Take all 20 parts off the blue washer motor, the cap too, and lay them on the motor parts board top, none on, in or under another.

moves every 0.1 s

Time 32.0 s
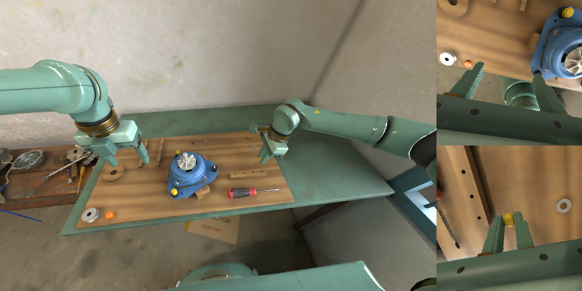C549 R543623336483598497488501599017e610555293 L442587309500600499599500510076e381519271

R500517500 L549499515
R499511499 L549498515501500500500
R500505499 L549499515
L547500515
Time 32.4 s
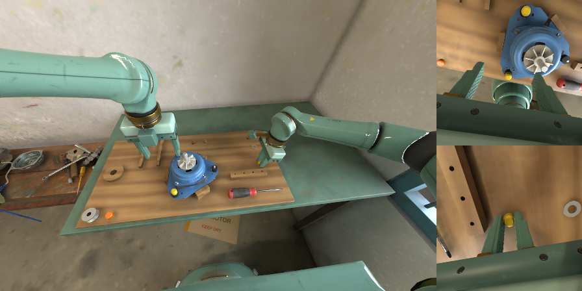C549 R543628336483599498488500599017e609558293 L460586315499600500599501511076e399516285

L537500511
L525499508
R499499499 L512499504
hold
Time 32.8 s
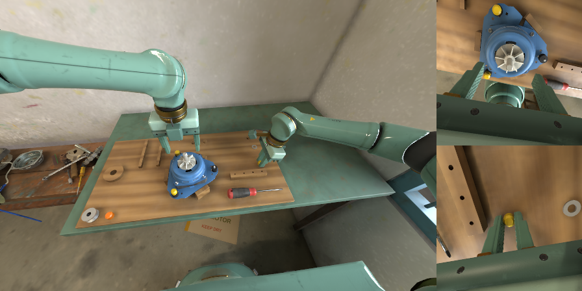C549 R543628336483599498488500599017e609558293 L474587319499600500599501511076e410516291

hold
hold
hold
R500500500500500500515 L500510499
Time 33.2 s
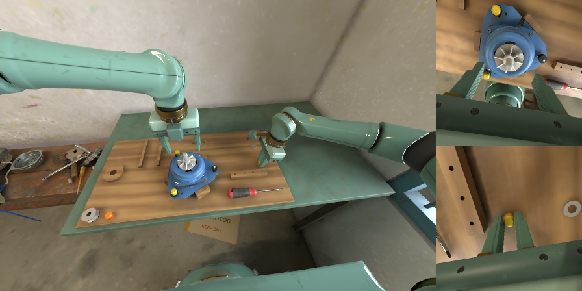C549 R543628336483599498488500599017e609558293 L475587319500600500599500510076e409516291

R500498500500500500513 L500521499500501500500
R500488499 L500530499
R499476499500500500517 L500532500
R492463498501500498500 L500525499
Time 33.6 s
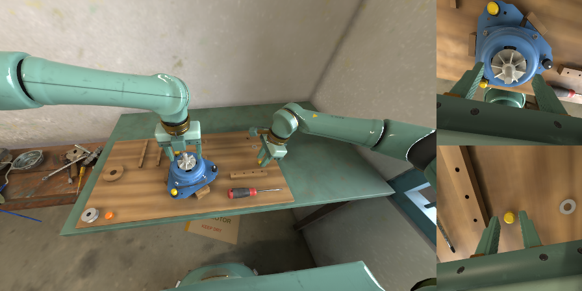C549 R543623336483598498488500599040e609555293 L475598319500600500600500510076e410523293

R485454497501500496500 L499515499
R478451497500500494500 L499506500
R473451496500500492500 L500502500500500500460
R472453496501499492500 L500500499500500500460
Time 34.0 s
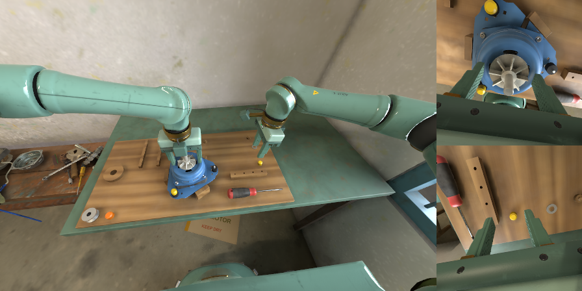C549 R535603335491600499489500599047e603545300 L475602320500600500600500510062e410525294

R474455496501499493500 L500499499500500500460
R479464497500500494500 L500499499500500500490
R485475498500500496500 L500499500500500500490
R492487498500500498500 L500500500500500500490
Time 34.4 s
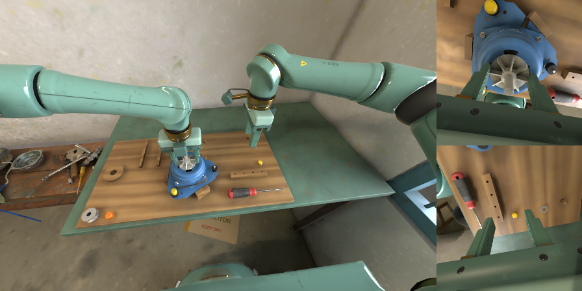C549 R525588334499600500488500599047e593535306 L475602319500600500600500510058e410525293

hold
hold
hold
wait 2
L500490499
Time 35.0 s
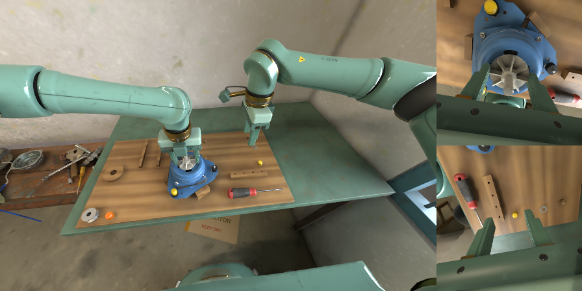C549 R525587334500600500488500599047e592534306 L474602319500600500600500510058e410525294

L500480499
L500473499
L500470499
L500467499500500500500
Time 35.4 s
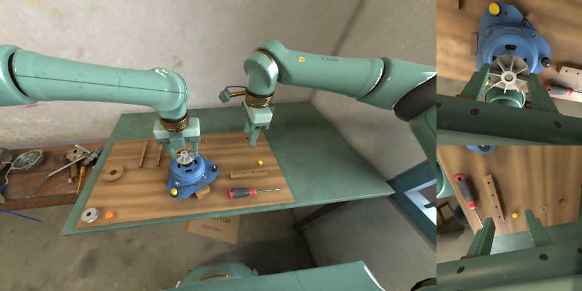C549 R525587334500600500488500599047e592534306 L474594319500600500600500510058e409519292

L499466499
L492473497
L482483495
L469494492
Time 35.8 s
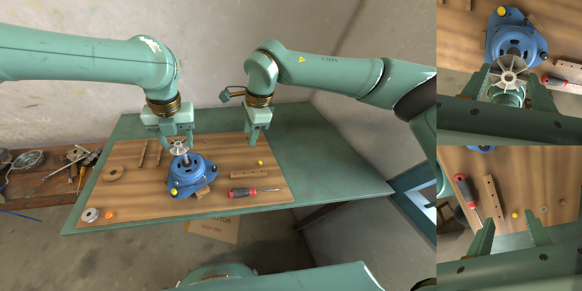C549 R525587334500600500488500599047e592534306 L471581318500600500600500510058e406512288

L457502490
L452510488
L451516487
L453521488499499500500
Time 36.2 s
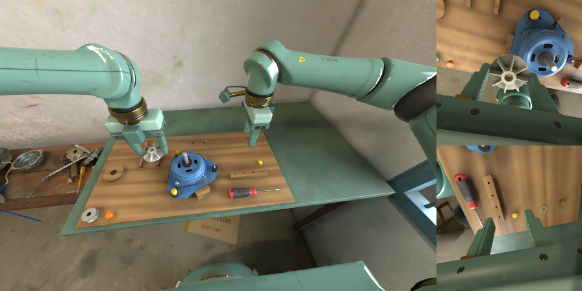C549 R525587334500600500488500599047e592534306 L454583315500600500600500510058e389516278

L454525489
L455526489
R498499499 L455527488
R491499497 L455526488
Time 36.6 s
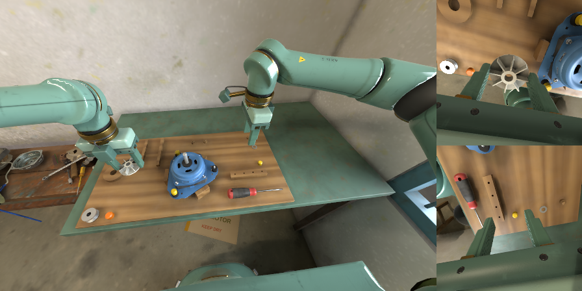C549 R524587334500600500488500599047e592534306 L432595310501600500599499510058e376526265

R480499495 L455526488
R467500491 L455526489
R457500488 L455526489
R452499486 L457526489500499501500
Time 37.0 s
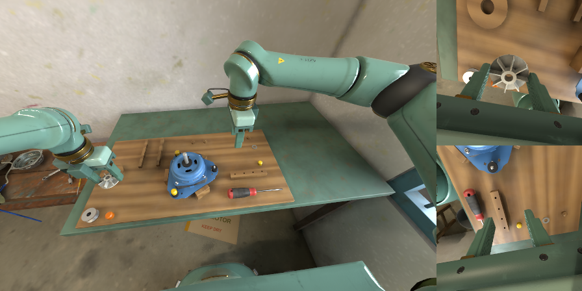C549 R514587331500600500488500599047e581534310 L415606306501600499599499510058e367534251

R451499486 L461526490
R451500486 L473530493
R451500487 L485533496
R452500487e453504501 L493529498
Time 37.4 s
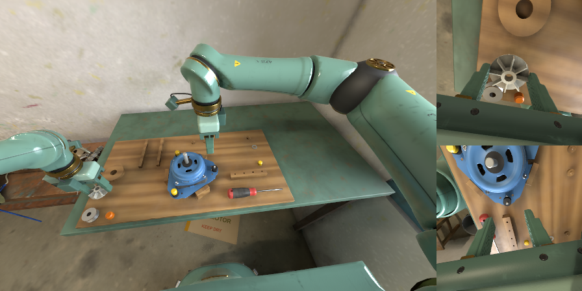C549 R490587325500600500488500599047e562534313 L400620302500600499599500511058e364540245

R454500488 L498522499
R464500490 L501515500
R476499493 L501510500
R488499496 L501505500
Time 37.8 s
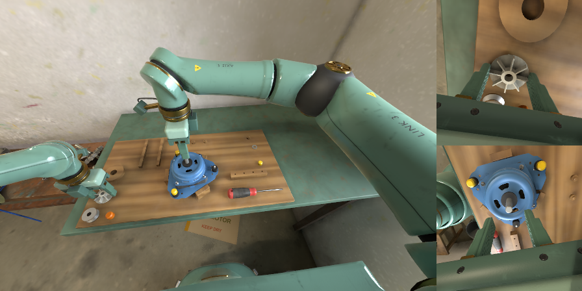C549 R475587321500600500488500599047e547535312 L400627302500600499599500511058e365542246

hold
R500499500500500500500
hold
hold
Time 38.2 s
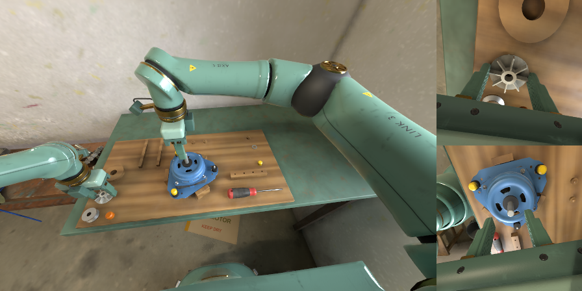C549 R473587320500600500488500599047e545535312 L400628302499600500599501511058e365542246

R501511501 L501500499500500499514
R501523503 L501498499
R501532502500501500500 L500489500
R500535501 L501478500500501500462
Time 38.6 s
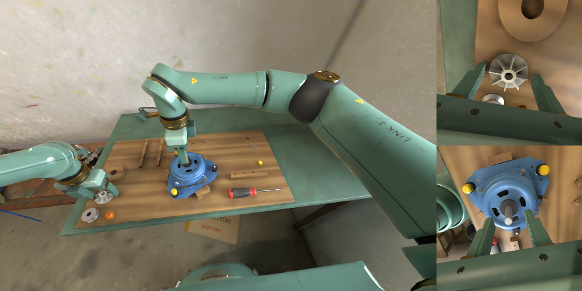C549 R474595321500600500489500599047e545540312 L400626302500600499599500511072e365542245

R500528500 L507470500500503500500
R500517499 L515467501500507500500
R501508499 L526466504500512500500
R501502499500500501460 L535467505500517500500
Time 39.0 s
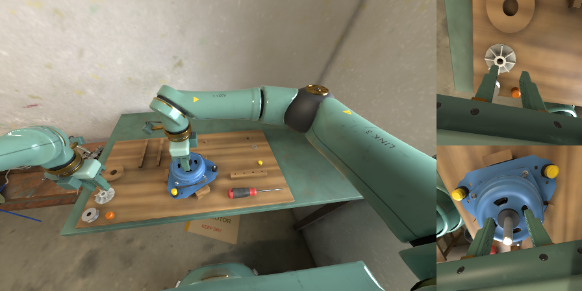C549 R473604321500600500489500599047e545545312 L406613303500600500600500501034e365538246

R501500500500500501460 L539468505500519500500e510484525
R500499500500500500460 L537470504500518500500
R500499500500500500490 L529476503500514500500
R500499500500500500490 L520483502499510500500
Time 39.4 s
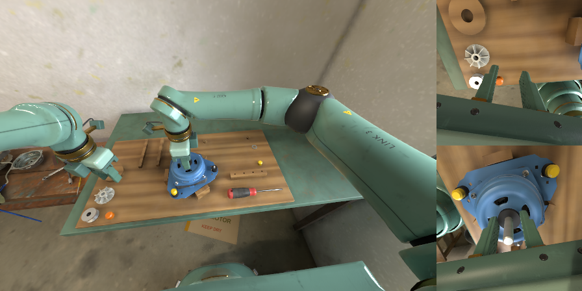C549 R474604321500600500489500599033e546545312 L421601305500600500597500476034e369532255

R500499500500500500490 L510491500
hold
hold
hold
hold
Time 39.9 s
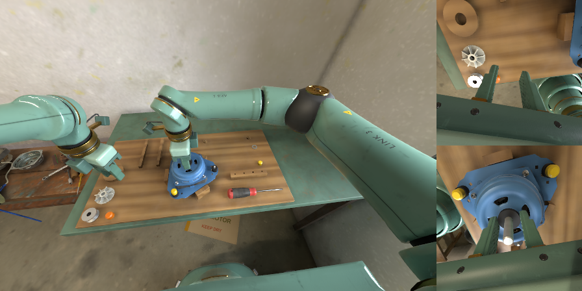C549 R474604321500600499489501599033e546545312 L423598305500600500596500472034e370530257

hold
R500489500
R500479500
R500472500e500486500
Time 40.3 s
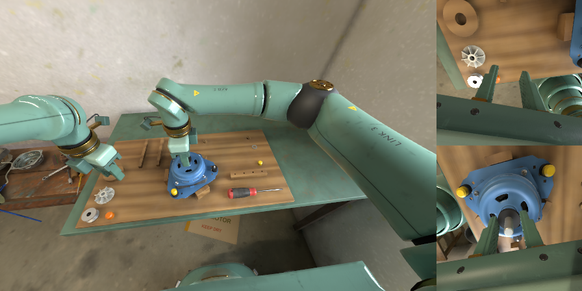C549 R474599321500600500489500599033e546543312 L423598305500600499596500472034e370531257

R500468499e499483500
R500465499e499479500
R502465500e501479500
R509471501
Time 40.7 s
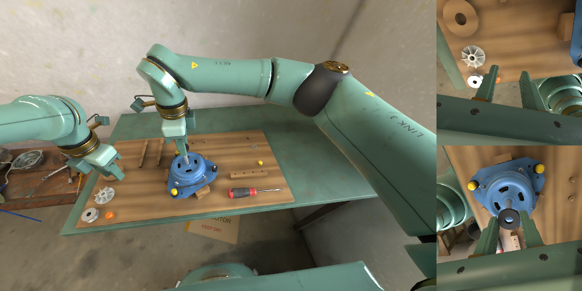C549 R474584321500600500489500599033e546534312 L423598305500600499596500472034e370530257

R518481503
R532492508 L501499500
R544501511
R550510512
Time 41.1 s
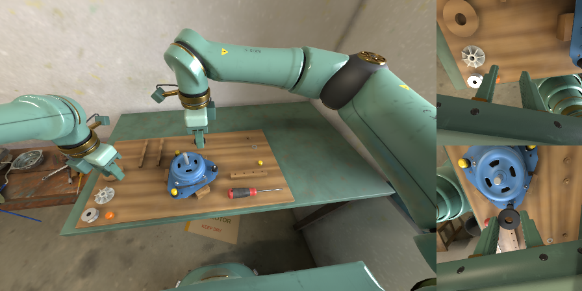C549 R486581324499600500489500599033e558531313 L423598305500600499596500472034e370530257

R551516512
R550521512500500499500
R549524512
R548526512
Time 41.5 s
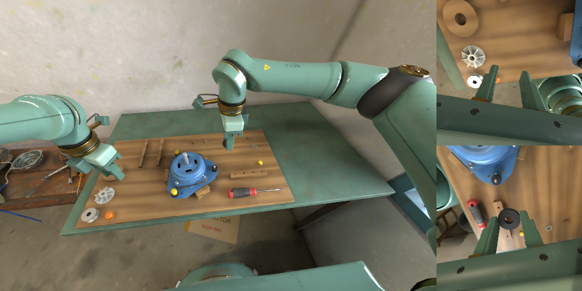C549 R510591330500600500489500599033e578536311 L423598305500600499596500472034e370530257

R548526513e539516488
R548526512
R547525512 L502500499
R547525512501500500500 L510501498500501500500
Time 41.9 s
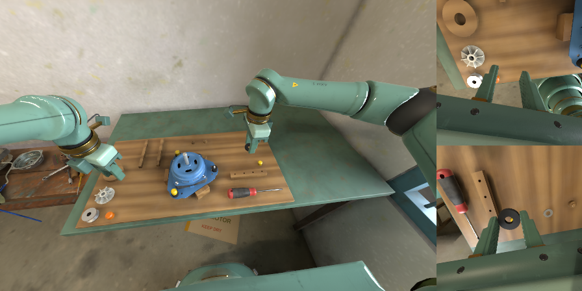C549 R528601335500600500489501599033e594542305 L424598305500600500596500472034e370530257

R548525512 L520503497500502500500
R547525512 L534506495501504500500
R543526511500500500500 L545508494501505500500
R532529508 L550509493500505500500
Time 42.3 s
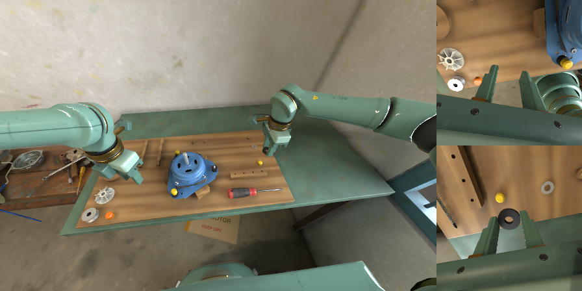C549 R548613340500600500489500599033e606546298 L437601303500600500594500467034e376530267

R520532505 L551509492500505500500
R509530502 L550509492500504500500
R502524501 L547509493500504499500
R500518500 L538507494500504499500
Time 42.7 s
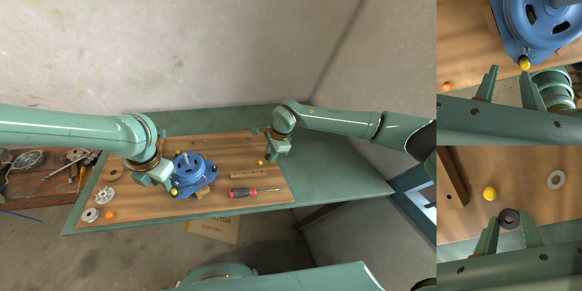C549 R553626341500600500489500599033e607552296 L460606299499600500592500460034e390530283

R499512500 L526504496
R499505499 L513502498
hold
R500500499
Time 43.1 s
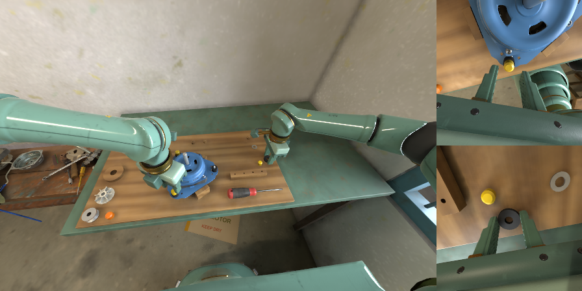C549 R553629341500600500489500599033e607554296 L465606299500600500591500459034e396530287

hold
R500500500500500500514 L500501499
R500500500500500500513 L500509499
R500498500 L500517499
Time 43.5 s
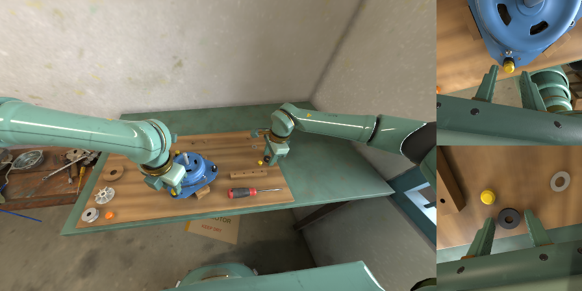C549 R553629341500600500489500599046e607554296 L465609298500600500591500459034e396532287

R500488499 L500518499
R499476499500500500490 L500513500
R490469498500500502500 L500507500
R479466497500500503500 L500502499500500500466
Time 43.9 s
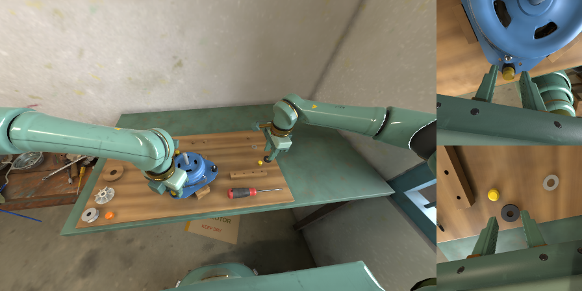C549 R551619341498600500489500599036e607550296 L465614298500600500591500459034e397536288

R467466495499500505500
R457467494499500507500
R453469494499500508500
R454469494499500508500
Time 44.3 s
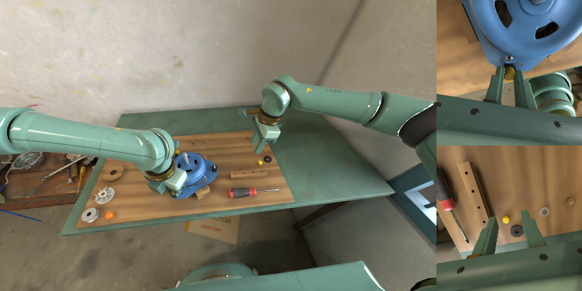C549 R535606339490599499489499599036e602546301 L465614298500600500591500459017e397536288

R464475495499500506500
R475483496499500504500
R487491498499500503500
R496497499
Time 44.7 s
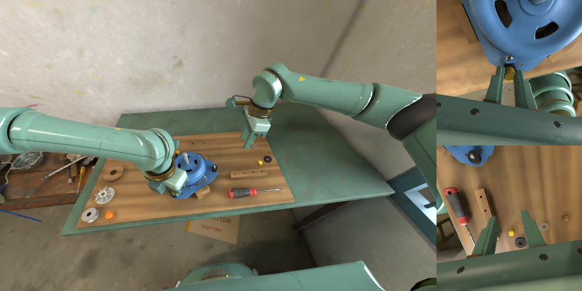C549 R523599338483599498489500599036e596544304 L465614298500600500591500459017e397536288

hold
hold
L500490499
L500480499
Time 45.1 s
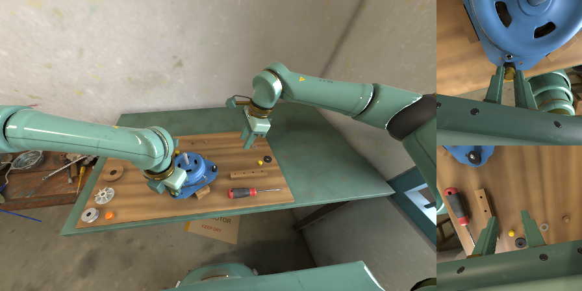C549 R523599338483598498489500599036e596545304 L465611298500600500591500459017e397535288

L496475498500499500500
L491477497500498500500
L479486493500497500500
L468498490500495500500
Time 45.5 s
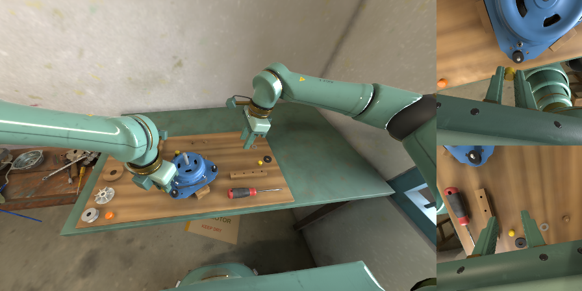C549 R523599338482598498489500599036e596545304 L459604296500600500593500462017e391529283

L460508487500492500500
L456513485499490500500
L454515484499490501500
R499500499 L454516484500491501500
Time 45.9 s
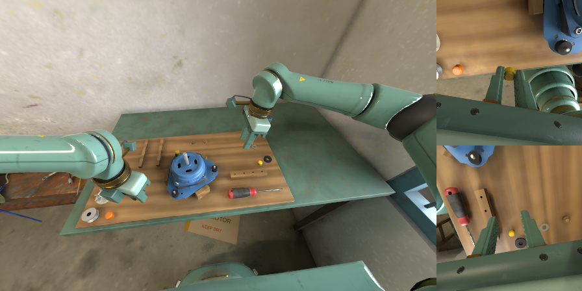C549 R523599338483598498489500599036e597545304 L440610291500600500597500475017e376533268

R492502495 L457517485500491501500
R482505490 L462518487500492501500
R471508484 L473522491500495501500
R462511479 L485526495
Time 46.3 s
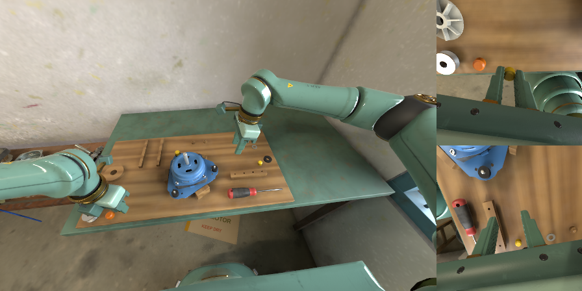C549 R514602333483598498489500599036e592546306 L426619286500600500599500485017e367539252

R458512477 L494524499
R459512477 L498520500
R468509482 L500515499
R478506487 L500510499
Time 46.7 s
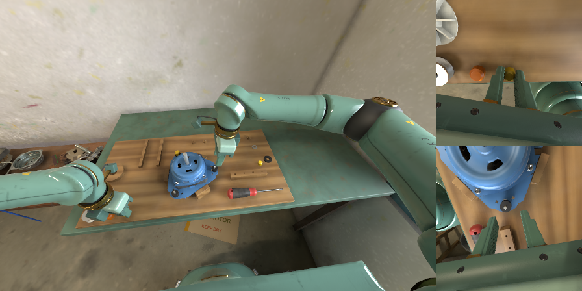C549 R499606325483598498489500599036e580550310 L425626286499600500599500485017e367543252

R490503494e491507501 L501505500
R497501498 L500501500
R500500499500500500500
hold
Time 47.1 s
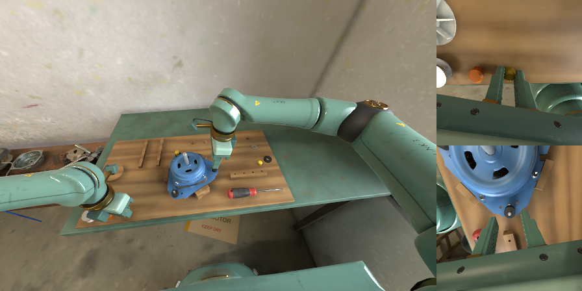C549 R496607324483598498489500599036e577552310 L425627286500600500599500485017e367543252

R500501500 L500500500500500500514
R500507499 L500500500500500500513
R500515498 L500499500
R500521498 L501491500
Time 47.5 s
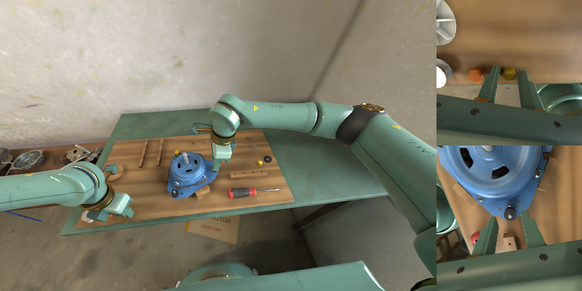C549 R496610323483599498489500599036e577554310 L425628286500600500599500485030e367543252

R500522500 L501482500500500500506
R501518500 L500473503500501500500
R501512500 L499467509500503500500
R500506499 L499464518500508500500
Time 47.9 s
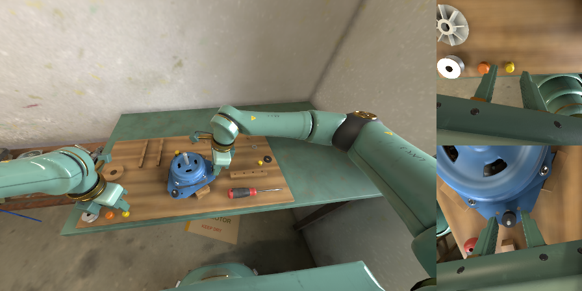C549 R496618323483599498489500599036e577558309 L425617288500600500598500483036e367539251

R500502499500500500464 L498464526500512500500
L498466529499513500500
L498468528499513500500
L498475521500510500500
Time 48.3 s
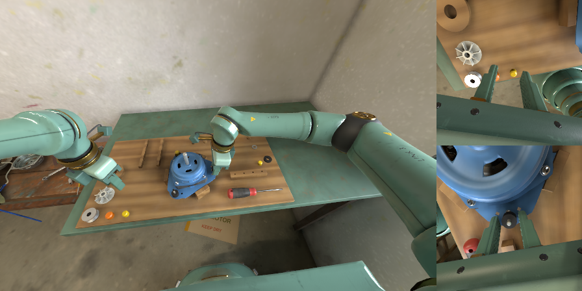C549 R496619323483599498489500599021e577559309 L424601301500600500593500463036e368533255

L498483514500507500500
L499491507
hold
hold
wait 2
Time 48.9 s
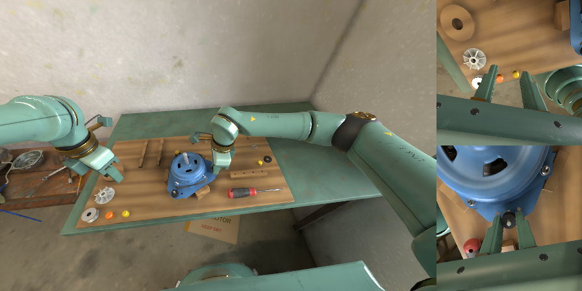C549 R496619323483599498489500599021e577559309 L423598304500600500591500459036e369531256

hold
R500489500
R500478500
R502470500
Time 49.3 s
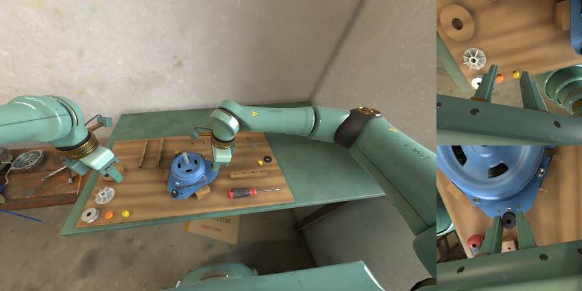C549 R496613323483598498489500599021e577556310 L423598303500600500591500459036e369531256

R505467501
R512476505
R522489511
R533501517
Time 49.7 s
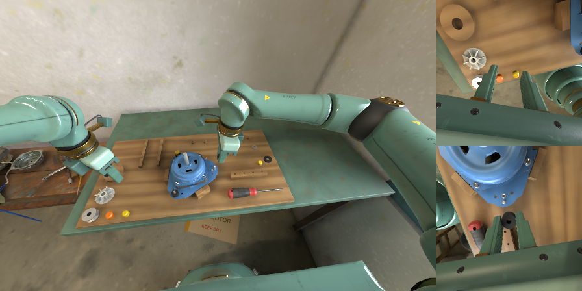C549 R502605326483598498489500599021e582550310 L423598304500600500591500459036e370531256

R541508522
R545512523
R545513524 L502500500
R544513524 L510501499
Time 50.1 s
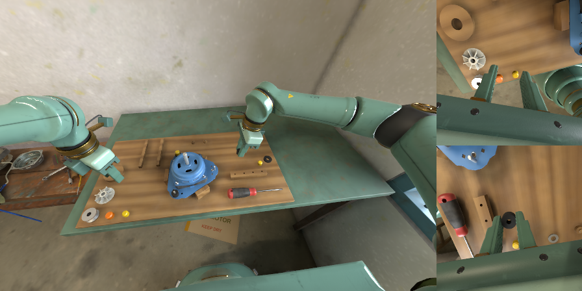C549 R522610337483598497489501599021e594550305 L424598304500600500591500459036e370531256

R544513524 L520503497e509494515
R543513522 L534506496
R539514520501500500500 L545508495501500500500
R527520514 L550510494
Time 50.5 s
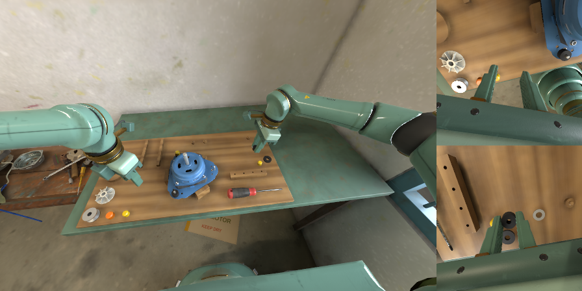C549 R539617346483598498489500599021e602551300 L439602302499600500591501459036e376529267

R515524508 L551509494
R506525503 L550509494
R502521501 L548508494
R500516500 L539506495
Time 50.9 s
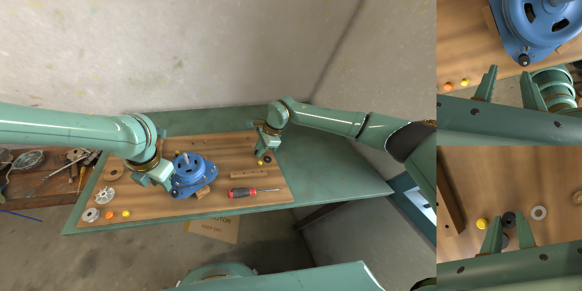C549 R542626347483599498489500599021e602556299 L458605299499600500591501459036e391529283

R500510500 L526504496
R499505499 L513502498
hold
hold
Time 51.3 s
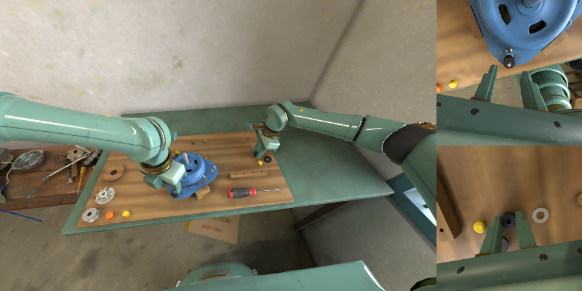C549 R542629347483599498489500599021e602557299 L465606299500600500591500459036e397529287

hold
R500499500500500500514 L500508500
R500498500500500500513 L500516499
R500491500 L500521499
